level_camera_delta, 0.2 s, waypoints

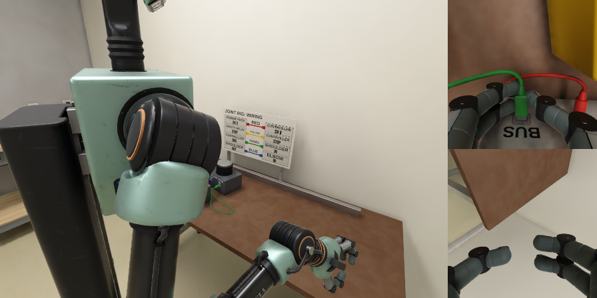R 324 479 393, 75 61 25, 42 -74 53, 22, tips 0 -20 130, 12 19 131, -12 20 131. L -248 660 1186, 4 100 4, -64 0 77, 7, tips 0 12 145, 12 -11 147, -12 -14 146. Base. Camera 717, 1 38 93, 100 -2 0

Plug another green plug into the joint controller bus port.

R500500499500500501500t500500499i500500499m500500500 L500500500500502500493t500471483i500522488m500523490 B500500500
